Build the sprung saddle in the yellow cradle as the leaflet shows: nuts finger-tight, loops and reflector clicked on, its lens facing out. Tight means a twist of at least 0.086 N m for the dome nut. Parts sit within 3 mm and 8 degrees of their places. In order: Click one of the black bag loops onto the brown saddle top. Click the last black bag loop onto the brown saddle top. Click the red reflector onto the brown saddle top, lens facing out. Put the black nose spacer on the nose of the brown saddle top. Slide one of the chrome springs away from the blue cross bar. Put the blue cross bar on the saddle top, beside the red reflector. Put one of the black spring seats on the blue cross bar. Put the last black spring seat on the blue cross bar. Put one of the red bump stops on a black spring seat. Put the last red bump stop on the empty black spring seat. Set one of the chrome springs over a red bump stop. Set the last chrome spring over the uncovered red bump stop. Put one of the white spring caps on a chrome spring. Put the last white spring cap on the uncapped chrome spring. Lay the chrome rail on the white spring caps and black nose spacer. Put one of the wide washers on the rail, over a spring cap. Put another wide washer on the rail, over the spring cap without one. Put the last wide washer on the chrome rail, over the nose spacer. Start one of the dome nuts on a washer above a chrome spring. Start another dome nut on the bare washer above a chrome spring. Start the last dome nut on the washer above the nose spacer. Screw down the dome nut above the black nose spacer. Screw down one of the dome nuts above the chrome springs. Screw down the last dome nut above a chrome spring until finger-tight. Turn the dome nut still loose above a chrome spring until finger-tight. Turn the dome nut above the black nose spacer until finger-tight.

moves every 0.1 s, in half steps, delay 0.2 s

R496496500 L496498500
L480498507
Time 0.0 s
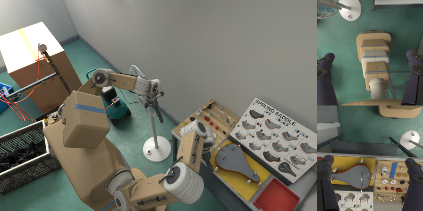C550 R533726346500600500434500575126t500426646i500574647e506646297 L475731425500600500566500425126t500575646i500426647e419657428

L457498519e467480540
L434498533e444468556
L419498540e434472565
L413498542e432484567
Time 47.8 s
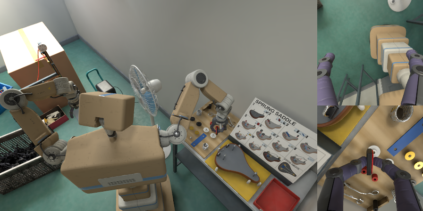C550 R576774416501600500403501524005t500489645i500510646e536668428 L367731428500600500599500513126t500575646i500426647e329649388

R514486419498556502500
R510506437498542500500
R505526462500526498500
R503530480500514498500
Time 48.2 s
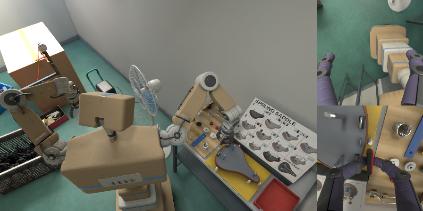C550 R580770395500600501427500568005t500489645i500510646e546664419 L367731428500600500599500513126t500575646i500426647e329649388

R501522492
R500510498
hold
R498496496500500500500
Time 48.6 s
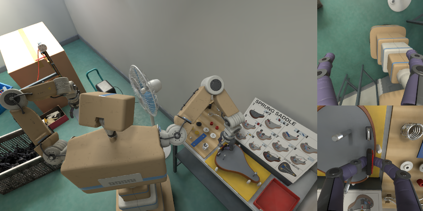C550 R581776390501600500436500577005t500489645i500510646e552668417 L367731428500600500599500513126t500575646i500426647e329649388

hold
R498498498
hold
R496498498500498500500
R494496498
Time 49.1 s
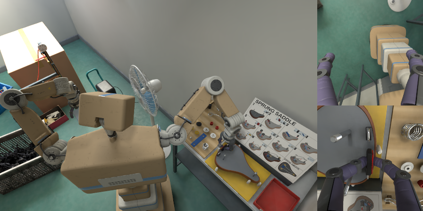C550 R581777390500600500436500577005t500489645i500510646e552669417 L367731428500600500599500513126t500575646i500426647e329649388

R494496496
R496500496
R498504498
R500506498
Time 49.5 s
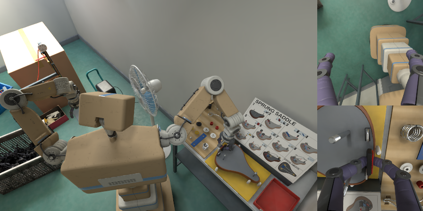C550 R581777390500600500435500576005t500489645i500510646e552668417 L367731428500600500599500513126t500575646i500426647e329649388

R500508498
R498508498
R498508498
R498508498
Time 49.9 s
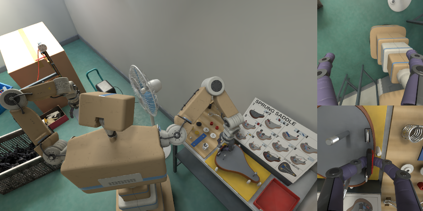C550 R581779390500600500435500576005t500489645i500510646e553670417 L367731428500600500599500513126t500575646i500426647e329649388

R498508498
hold
hold
R496498498
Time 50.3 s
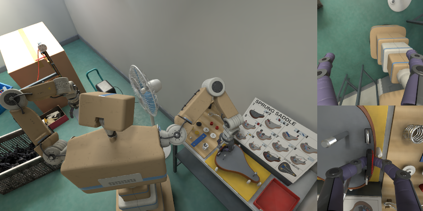C550 R581781390501600500435500576004t500489645i500510646e554671417 L367731428500600500599500513126t500575646i500426647e329649388

R496494498
R496492498
R498490498
R498490498
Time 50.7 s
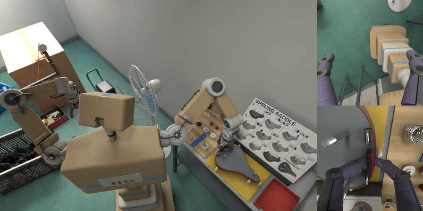C550 R581781390500600500435500576005t500489645i500510646e553671417 L367731428500600500599500513126t500575646i500426647e329649388

hold
hold
hold
R498498498
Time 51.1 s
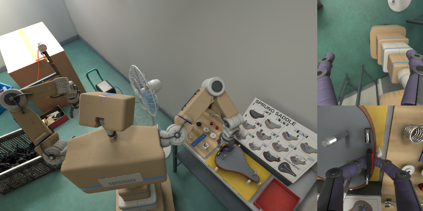C550 R581780390500600500435500576005t500488645i500510646e553670417 L367731428500600500599500513126t500575646i500426647e329649388

R498502498t500512495i500484493
Rt500504499i500494498
Rt500499500i500501500
Rt500497500i500503500
Rt500495500i500505500
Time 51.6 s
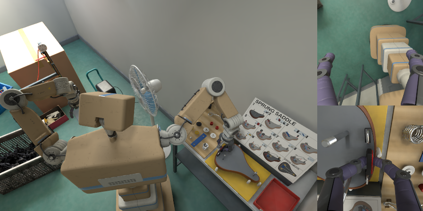C550 R581780390500600500435500576005t500488646i500510646e553671417 L367731428500600500599500513126t500575646i500426647e329649388

Rt500493500i500508500
Rt500495500i500506500
Rt500498500
R500494496
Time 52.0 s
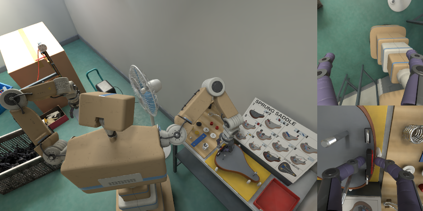C550 R580781390500600500435500576019t500481646i500516646e553671417 L367731428500600500599500513126t500575646i500426647e329649388

R498476498
R498458502500498500500
R493446519500490500500
R489448541500478500500t500494500i500507500
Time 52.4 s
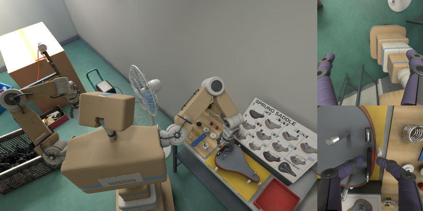C550 R581779390500600500435500576022t500480646i500519646e553670417 L367731428500600500599500513126t500575646i500426647e329649388

R481466577500462500500
R475484608500446500500t500495500
R471492626500436500500
R469494632500434500500
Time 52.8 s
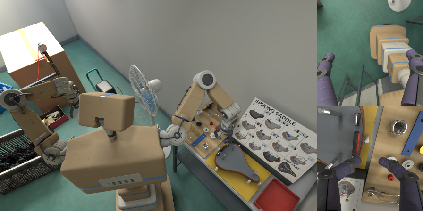C550 R578769403501600500421501561032t500475646i500524646e542664422 L367731428500600500599500513126t500575646i500426647e329649388

R469494630500434502500e444506528
R467494633502432502500
R469492632502434500500
R469492632502434500500
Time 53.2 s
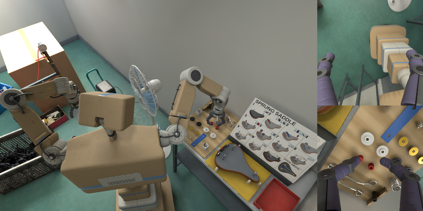C550 R572769432500600499401500516035t500474646i500525646e528665430 L367731428500600500599500513126t500575646i500426647e329649388

R469494634502434500500
R469494630502434500500
R474494614502442500500
R477498602502448502500
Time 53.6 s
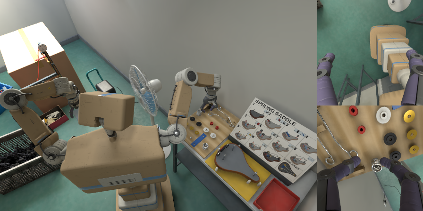C550 R565768460500600499405500468035t500474646i500526646e523670434 L367731428500600500599500513126t500575646i500426647e329649388

R485514573504462502500
R491530549504476500500
R495534520504488500500
R498528504502496500500
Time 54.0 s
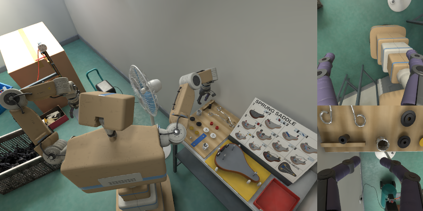C550 R561770480500600499422499438035t500474646i500526646e528680436 L367731428500600500599500513126t500575646i500426647e329649388

R500512498
hold
hold
hold
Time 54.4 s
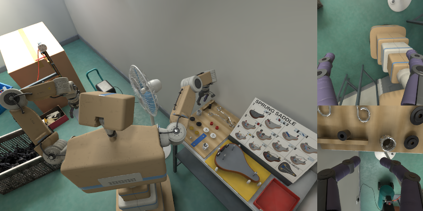C550 R561775482500600499424500435035t500474646i500526646e530686436 L367731428500600500599500513126t500575646i500426647e329649388

hold
hold
hold
R496496494
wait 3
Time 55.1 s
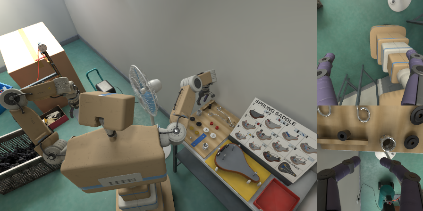C550 R561775482500600500424500435035t500474646i500526646e530685437 L367731428500600500599500513126t500575646i500426647e329649388

B501495500
B502483500
B503469500
B505461500
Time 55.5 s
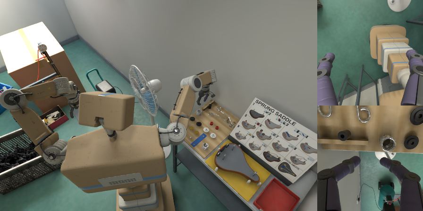C550 R561775482500600500424500435035t500474646i500526646e531685437 L367731428500600500599500513126t500575646i500426647e330649388

B505462500
B503472500
hold
hold
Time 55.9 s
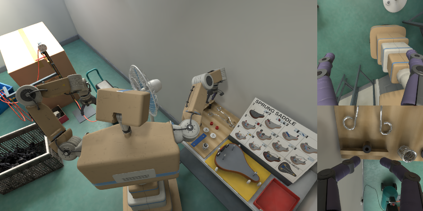C550 R576776486500600500424500435035t500474646i500526646e545686440 L383730432499600500599501513126t500575646i500426647e344649392

hold
R500498496
hold
hold
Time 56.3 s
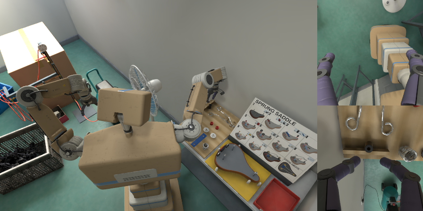C550 R577774486501600500424500435035t500474646i500526646e547685441 L383731432500600500599500514126t500575646i500426647e346649392

hold
hold
hold
hold
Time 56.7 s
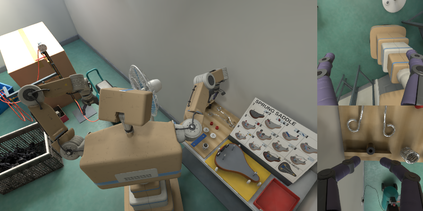C550 R579775487500600500424500435035t500474646i500526646e548685441 L385731432500600500599500513126t500575646i500426647e347649393

hold
R498504496e502510500 L500504498e493526517
R498516496e502520500 L498518496e480564535
R496526496e502528500 L496530496e481578537
